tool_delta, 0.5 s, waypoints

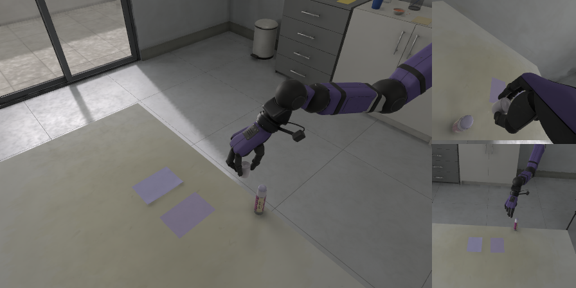R 82 595 560, 0 100 1, -94 1 -34, 25, tips 15 27 122, 24 66 123, 6 67 123, -8 29 64, -17 31 56. Base. Camera 771, 0 67 74, 100 0 0

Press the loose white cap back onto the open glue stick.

R499501499500500500485t500510498i499495499m500494498r500500498l500500501 B444528545
